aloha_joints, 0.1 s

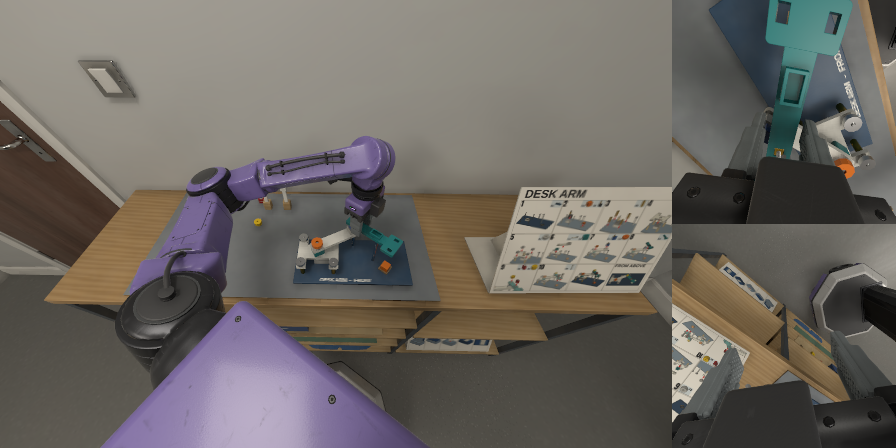R joints 160 73 46 116 68 131 -93, 391 -335 301, 0 0 -100, -99 10 0, 94. L joints 73 52 114 114 -48 -131 11, 457 191 146, 0 0 -100, -99 10 0, 37. Torso joints 709. Base. Head 34 52. Camera 113 42 619, 52 34 -78, 56 -83 0
[1.277, 0.899, 1.989, 1.984, -0.836, -2.280, 0.193, 0.39, 2.793, 1.277, 0.801, 2.033, 1.188, 2.293, -1.618, 1.00, 0.709, 0.000, 0.000, 0.000, 0.589, 0.901]

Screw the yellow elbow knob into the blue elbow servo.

[1.282, 0.902, 1.989, 1.987, -0.829, -2.283, 0.194, 0.39, 2.794, 1.278, 0.801, 2.033, 1.188, 2.293, -1.618, 1.00, 0.709, 0.000, 0.000, 0.000, 0.589, 0.901]
